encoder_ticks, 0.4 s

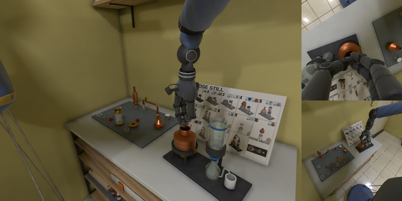R joints 100 69 -120 116 -66 -6 77, 613 -465 207, 5 6 -100, 54 84 7, 0, tips 0 -9 176, 15 5 177, -15 7 178. Torso joints 839. Base. Camera 102 -747 535, 68 62 -38, 65 -75 -5
3187,2837,684,3368,1298,1984,2922,0,0,-9,176,15,5,177,-15,7,178,839,0,0,2048

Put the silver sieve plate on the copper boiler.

3178,2843,682,3360,1305,1979,2909,0,0,-6,175,15,4,177,-15,6,177,840,0,0,2048
